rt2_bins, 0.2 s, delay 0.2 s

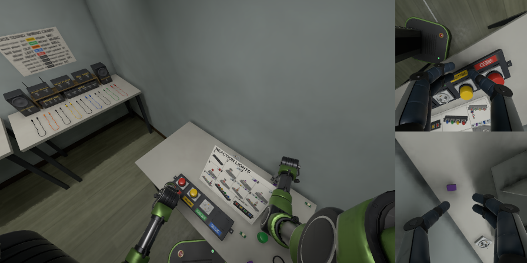R 471 -547 105, -5 10 -99, -41 90 12, 42, tips 0 -30 145, 12 29 146, -12 29 146. L 383 119 133, -1 0 -100, 99 16 -1, 24, tips 0 21 146, 12 -19 146, -12 -20 147. Base. Camera 111 -6 1025, 66 -4 -75, -6 -100 0

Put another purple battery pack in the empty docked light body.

0 127 125 114 129 129 128 171 128 128 128 128 128 128 128 128 128 128 128 128 128 128 128 206 128 128 128 128 128 128 128 128 128 128 128 128
